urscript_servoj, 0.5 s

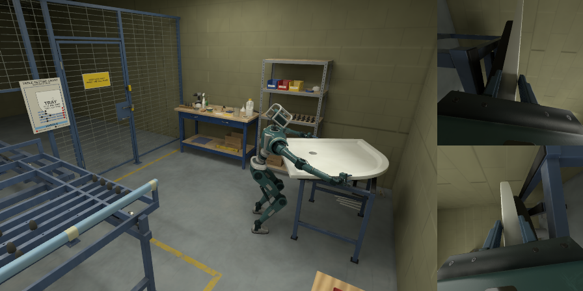R joints 73 63 -93 45 17 51 -31, 649 -501 66, 85 52 -9, 2 -21 -98, 36. L joints 73 62 -95 43 19 52 -32, 650 499 57, 85 -52 -10, -2 -21 98, 36. Torso joints 293. Base. Camera -367 -2508 1141, -7 93 -37, 100 7 0
servoj([1.2819, 1.0987, -1.6319, 0.7802, 0.2926, 0.8934, -0.5367]) # right
rq_move(173) # right
servoj([1.2767, 1.0804, -1.6602, 0.7590, 0.3251, 0.9025, -0.5559]) # left
rq_move(172) # left
set_torso([0.293])
set_base([0.000, 0.000, 0.0000])

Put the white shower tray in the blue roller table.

servoj([1.3090, 1.1468, -1.5983, 0.8631, 0.3226, 0.8665, -0.5461]) # right
rq_move(254) # right
servoj([1.3046, 1.1264, -1.6229, 0.8329, 0.3581, 0.8868, -0.5722]) # left
rq_move(255) # left
set_torso([0.296])
set_base([-0.025, -0.079, 0.1159])
